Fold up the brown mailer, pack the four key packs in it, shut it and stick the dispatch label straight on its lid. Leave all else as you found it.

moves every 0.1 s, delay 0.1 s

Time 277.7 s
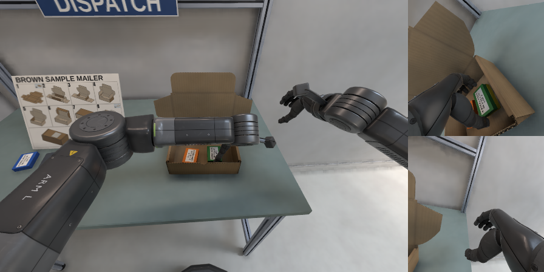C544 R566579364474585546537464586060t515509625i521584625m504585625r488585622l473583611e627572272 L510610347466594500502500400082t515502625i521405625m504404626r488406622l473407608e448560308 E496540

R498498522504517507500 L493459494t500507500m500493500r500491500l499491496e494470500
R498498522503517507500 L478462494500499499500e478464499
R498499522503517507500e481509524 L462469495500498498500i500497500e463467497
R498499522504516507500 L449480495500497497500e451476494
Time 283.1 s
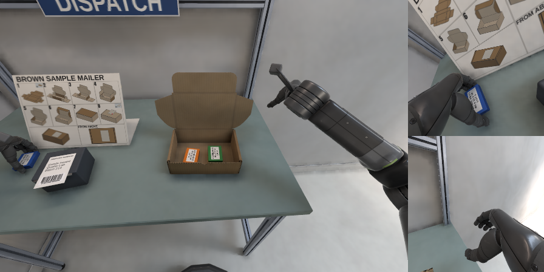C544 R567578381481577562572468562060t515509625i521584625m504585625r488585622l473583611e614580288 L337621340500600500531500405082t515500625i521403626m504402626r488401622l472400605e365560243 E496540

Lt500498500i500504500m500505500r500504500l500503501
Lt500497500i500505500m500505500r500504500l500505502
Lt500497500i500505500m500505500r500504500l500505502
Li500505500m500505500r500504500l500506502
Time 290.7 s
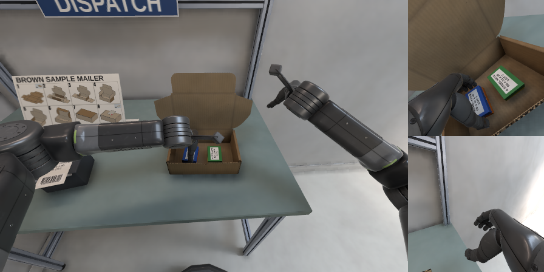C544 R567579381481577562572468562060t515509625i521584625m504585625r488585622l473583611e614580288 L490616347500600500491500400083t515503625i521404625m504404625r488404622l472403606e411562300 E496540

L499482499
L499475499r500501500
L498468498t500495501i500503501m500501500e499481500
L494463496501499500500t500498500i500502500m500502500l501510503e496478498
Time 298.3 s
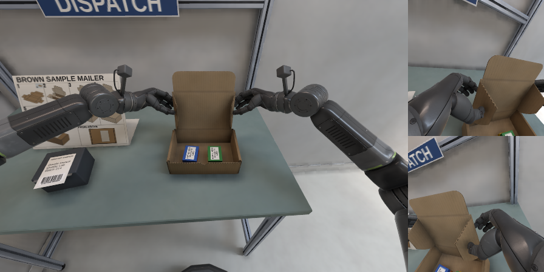C544 R527582371419558501501499600031t515529622i521573625m504578624r488578622l473579609e612584288 L473582370581558504504501400032t515472623i521427625m504423625r488422622l472420609e386560282 E496540

R488499498500492501500t502515495i500489498m500493499 L512499498500508499500t502484495i499511498m500507499
R489499497t502513496i500487497m500492499r500494500l500495500e495498505 L511499497t502493498i500505499m500503500
R489499497500501500500t502512496i500487497m500493499r500492500l500492500 L510498496500500500500t502490497i500510498m500506499r500506500l500505500
R489498497500502500500i500488497m500494499r500493500l500492500 L510498497500498500500t502490497i500510498m500506499r500507500l500507500
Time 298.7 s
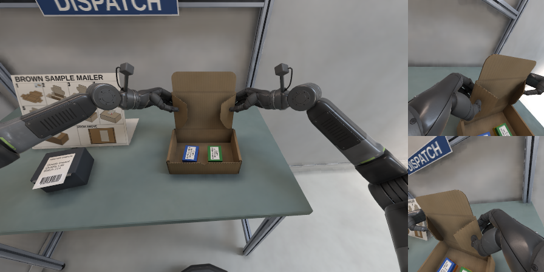C544 R524583370418557493491500600009t515542619i521565624m504567623r488571622l473573609e610584290 L476582369582557496495500400012t515460620i520435623m504431623r488429622l473427609e388562284 E496540

R489499497500504500500t503511496i500490498m500495500r500493500l500493500 L509499498500496500500t503489496i500510498m500506499r500506500l500506500
R490500497500505500500t504511496i500490497m500496500r500495500l500495500 L509500498500494500500t503489496i500508498m500505500r500505500l500505500
R489500497500504500500i500489497m500496500 L510500498t503489496i500509498m500504500l500504500
R487500498t505511496i499487496m500495499r500497500l500497500 L511500498t504489496i500510497m500504500r500503500l500503500
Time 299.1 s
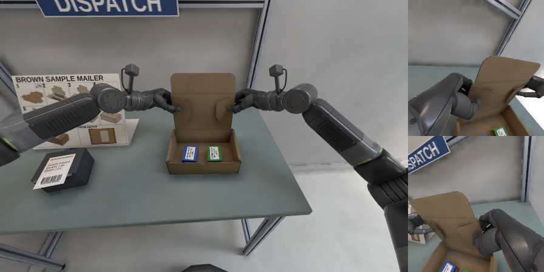C544 R522583371418557498498500600001t514545619i521561624m504561623r488561622l473563609e610584290 L479583369582558501502500400002t514456619i521439623m504439623r488437622l473435609e388559285 E496540

R486501498t504512495 L511501499t505488496i500511497r500503500l500503500
R486501497l500498500 L511501498t504487495m500504499
Rr500495498 Li499512497
L511501496
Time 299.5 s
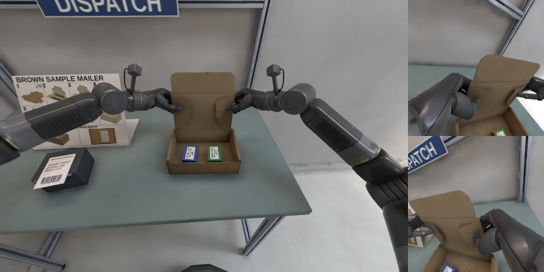C544 R521583371418558500500500600000t513546619i520561624m504561624r487560622l473561609e609584291 L479583370582558502503500400001t513456619i521439624m504440623r488440622l473438609e388559285 E496540

hold
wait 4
R487502494t503506498i500493498m500498499r501498499 L511502495t503493498i500506498m500502500
R487502492t500499500i500499500m500499500r500499500 L511502493t500501500i500501500m500501500
R488502490i500501500m500501500r500501500l500501500 L510502491i500499500m500499500r500499500l500499500
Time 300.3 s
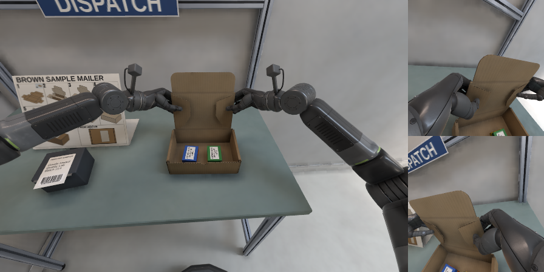C544 R521583371418558500500500600000t512546619i520561624m504561624r487560622l473560609e609584291 L479582370582558502503500400001t512456619i520439624m504439624r488440622l473439609e388559285 E496540

R492501490t500499500i500502500m500502500r500501500l500502500 L506501490t500501500i500498500m500498500r500498500l500498500
R496500489t501500500i500502500m500502500r500502500l500503500 L502500490t501500500i500498500m500498500r500497500l500497500
R497500489t501499500i500502500m500502500r500502500l500503500 L501500489t501501500i500497500m500497500r500497500l500497500
R499500489t502485503i500509501m500509501r500508499l499511500 L499499489t502514502i500491500m500490500r500489499l500490500e495496495
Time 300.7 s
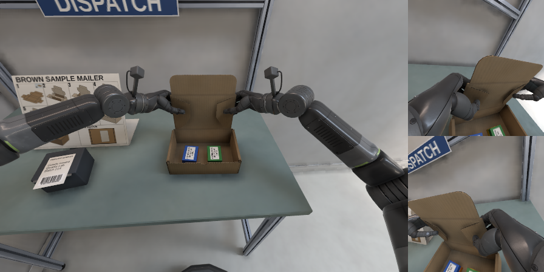C544 R518583368418557499498500600006t511542619i520564624m504564624r487563622l473563610e610584290 L482583367582557501501500400007t512459620i520437625m503437624r488437622l473437609e388559284 E496540

R502500489t503473504i501515501m500512501r500513499l501518499 L497499490t503526504i501486501m501485501r500483499l499485500
R507499489500500500500t505464503i501519501m500518501r500519499l500522499 L492499491t504534503i501482501m501479501r501478498l499481500
R513499491t505464499i501519500m501522499r501524498l501517499 L487499491t504534500i501482500m501480500r501484500l500484500
R520499494t502474499i501518500m501528497r502522498l500512498 L480499494t502527498i500482500m500483500r500485500l501486498
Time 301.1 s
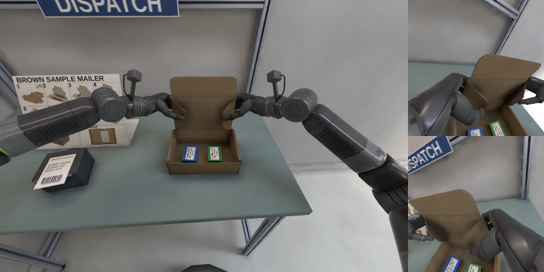C544 R520584364418557499498500600057t515510624i520582626m504582626r487583622l472586609e613584286 L480583363582557501501500400057t515490624i521418626m504416625r488415621l472417609e385558281 E496540

R528499498t499487500i500516500m500525497r501518499l500510496 L473499497t499514500i500483500m500485500r499485500l501488496
R535499499t499493500i500511499m499513500r500513501l500509496 L465499499t500507501i500488500m500486501r499487500l500487494
R536499500501499499500t499496500i500507499m499502502r499507501l500507497 L463497501501500501500t499502500i500493498m500491500l499490495
R526502502504495495500t499498500i500503499r500502501l499507497 L474486509504501506500t499502500i500496499r500495500
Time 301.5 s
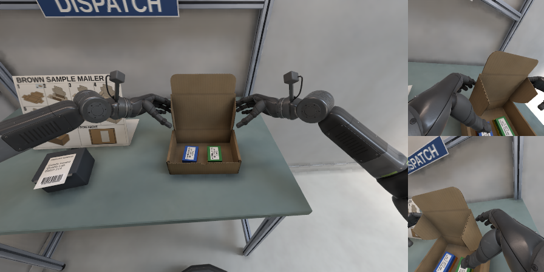C544 R531584363418557499498500600096t516490623i521602625m504609623r488605621l473597606e618583281 L470583362582557501501500400096t516511623i521398626m504398625r487399622l473401605e380559276 E496540

R512505505507491491500l499505497 L490474519508501511500e507483510
R505506507508488489500i500503499 L499468524510502514500r500498500
R505507506509488488500 L503469523510502516500
R505506505510488487500l500500501 L509471519510501515500
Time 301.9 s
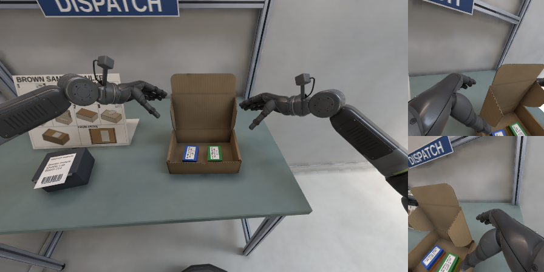C544 R538586365425566495487492599096t515488623i521605624m504607625r488607622l472604602e619582281 L462575369573568506499509400096t515512623i521396625m504394625r487394622l472396602e382554278 E496540

R504506504510488487500l500501500 L516472514510501515500
R504506505509488488500 L524475509510501515500
R504506505509488488500 L531479505510502515500
R504506505509488488500 L536481503510502515500e526475516
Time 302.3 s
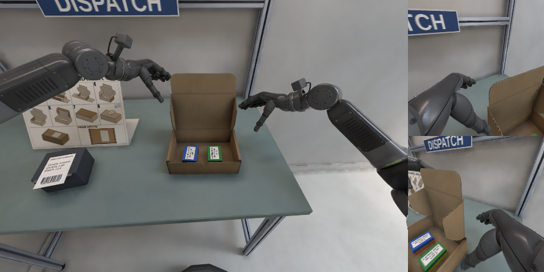C544 R541589367439579493467483593096t515488623i521605624m504607625r488607622l472605602e616581285 L468564376557581515493522403096t515512623i521396625m504394625r487393622l472396602e390546285 E496540

R504506505510488488500l500499500 L538480503510502515500
R504506505509488488500 L537481502510501514500
R505506505509489488500 L537481502510501514500
R504506504509488488500l500501500 L538481502511502515500
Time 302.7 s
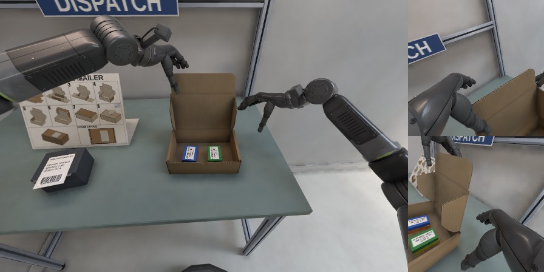C544 R544593370457590495445478581096t515488623i521605624m504607625r488607622l472604602e612580289 L485556379536589527483534408096t515512623i521396625m504394625r487393622l472396602e405533293 E496540

R504507504509488488500 L537482502510502515500e538478511
R503506505510488488500e496495507 L535483501509501514500e536479509
R503507504510488488500 L530483501509501512500e535483507
R503507504509488488500 L518490500506501507500e520491503
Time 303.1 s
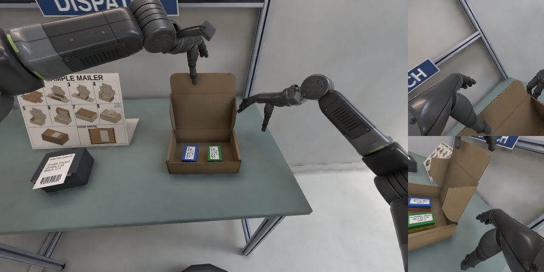C544 R546596373472596501431479569096t515488623i521605624m504607625r488607622l472605602e611579291 L498549380520591537474541413096t515512623i521396625m504394625r487393622l472396602e416526297 E496540

R502506503508489489500
R501503502506494493500
R499500500503498497500
hold
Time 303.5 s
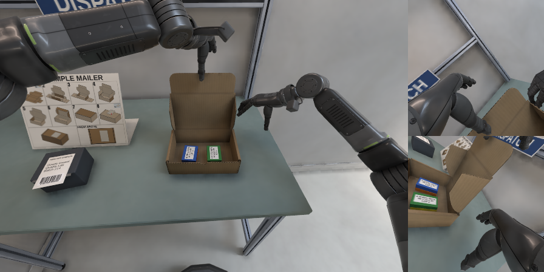C544 R548599375485598510419482555096t515488623i521605624m504607625r488607622l472605602e609578293 L502547381514590541471544415096t515512623i521396625m504394625r487393622l472396602e421524297 E496540

hold
hold
hold
R498498499
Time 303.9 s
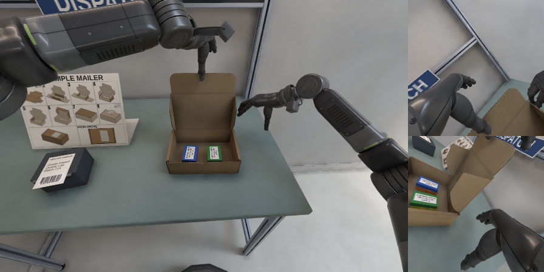C544 R548600375486598510418482555096t515488623i521605624m504607625r488607622l472605602e609578293 L503547381514590542471544415096t515512623i521396625m504394625r487393622l472396602e421524297 E496540

R497498499 L497499499
hold
hold
hold
